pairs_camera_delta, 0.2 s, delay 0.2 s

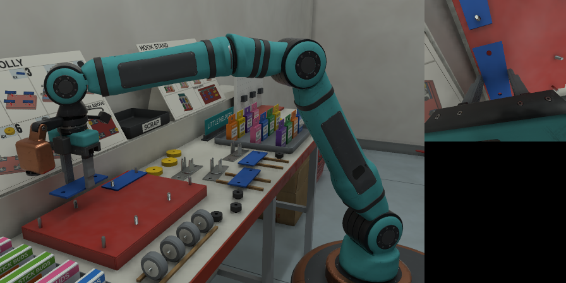R -306 90 903, 2 95 30, 89 12 -45, 53. Base. Camera 447, -2 -95 -30

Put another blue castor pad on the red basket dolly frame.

position x=-36 y=+36 z=-42 rotation rx=-0.2 ry=-0.1 rz=+0.1 grip=-12
